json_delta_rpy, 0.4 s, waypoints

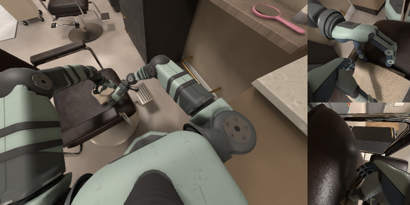R 514 83 15, 40 58 -71, -73 67 14, 53, tips 11 7 104, 18 72 105, 3 73 105, -11 73 102. L 576 96 31, 8 43 -90, -9 90 42, 81, tips 13 16 100, 18 -95 101, 3 -96 102, -11 -96 99. Camera 110 -26 631, 39 -19 -90, -43 -90 0

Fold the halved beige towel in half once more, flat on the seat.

{"right": {"position": {"x": -0.4, "y": -0.3, "z": -1.4}, "rotation": {"roll": 0.0, "pitch": 0.1, "yaw": 0.0}, "grip": 0.68, "thumb": {"thumb_x": 2.9, "thumb_y": -2.0, "thumb_z": 1.0}, "index": {"index_x": 0.0, "index_y": -0.1, "index_z": 0.0}, "middle": {"middle_x": 0.0, "middle_y": -0.4, "middle_z": 0.0}, "ring": {"ring_x": 0.1, "ring_y": -0.2, "ring_z": 0.0}}, "left": {"position": {"x": -1.9, "y": 6.8, "z": 0.3}, "thumb": {"thumb_x": -0.6, "thumb_y": -0.2, "thumb_z": -0.2}, "index": {"index_x": 0.0, "index_y": 0.5, "index_z": -0.3}, "middle": {"middle_x": 0.1, "middle_y": -0.4, "middle_z": 0.0}, "ring": {"ring_x": 0.1, "ring_y": -0.2, "ring_z": -0.1}}}
